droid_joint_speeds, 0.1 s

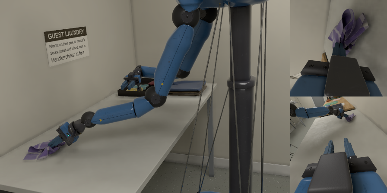R joints 15 22 71 76 -103 -91, 559 -124 173, 3 97 -24, 100 -3 0, 36. L joints 21 18 63 5 -21 -95, 689 437 39, 82 28 -50, -48 -16 -87, 2. Torso joints 728. Base. Camera -258 1480 601, 38 -88 -27, -92 -38 -8

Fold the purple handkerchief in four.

[0.00, 0.00, 0.01, 0.00, 0.00, 0.00, 0.62, 0.00, -0.09, 0.36, -0.05, -0.26, 0.05, 1.00, 0.000, 0.000, 0.000, 0.00]
